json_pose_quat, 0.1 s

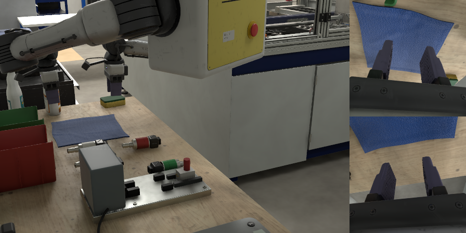R 487 -88 139, 3 4 -100, 87 -49 0, 45. L 597 103 138, -3 -4 -100, 87 -49 -1, 45. Base. Camera -672 941 604, 61 -72 -35, -77 -64 -2
{"right": {"position": [0.487, -0.088, 0.139], "rotation": [0.012, -0.864, -0.503, -0.023], "gripper": 0.045}, "left": {"position": [0.597, 0.103, 0.138], "rotation": [0.009, 0.862, 0.506, -0.021], "gripper": 0.045}, "base": [0.000, 0.000, 0.000]}

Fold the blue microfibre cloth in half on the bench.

{"right": {"position": [0.488, -0.088, 0.117], "rotation": [0.010, -0.863, -0.504, -0.016]}, "left": {"position": [0.597, 0.102, 0.118], "rotation": [0.009, 0.865, 0.502, -0.018]}}
